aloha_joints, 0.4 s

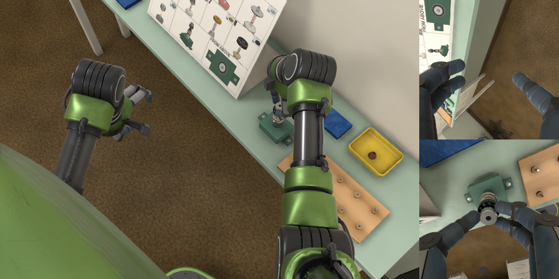R joints -23 17 77 21 -60 145, 578 23 1002, 0 -1 -100, -61 -79 1, 17, tips 0 -20 145, 12 16 146, -12 14 146. L joints 12 -20 124 -8 -108 -17, 393 299 1046, 57 7 -82, -82 10 -56, 60, tips 0 39 146, 12 -38 146, -12 -38 146. Torso joints 845. Base. Camera 71 -118 1867, 36 26 -89, 48 -88 -6
[0.217, -0.347, 2.168, -0.147, -1.885, -0.293, 0.47, 0.000, 0.039, 0.146, 0.012, -0.038, 0.146, -0.012, -0.038, 0.146, -0.396, 0.304, 1.337, 0.369, -1.049, 2.536, 0.14, 0.000, -0.020, 0.145, 0.012, 0.016, 0.146, -0.012, 0.014, 0.146, 0.845, 0.000, 0.000, 0.000]

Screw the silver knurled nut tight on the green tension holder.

[0.217, -0.348, 2.169, -0.147, -1.885, -0.293, 0.48, 0.000, 0.040, 0.146, 0.012, -0.039, 0.147, -0.012, -0.039, 0.147, -0.333, 0.482, 1.066, 0.691, -1.559, 1.547, 0.21, 0.000, -0.023, 0.145, 0.012, 0.021, 0.147, -0.012, 0.021, 0.147, 0.845, 0.000, 0.000, 0.000]
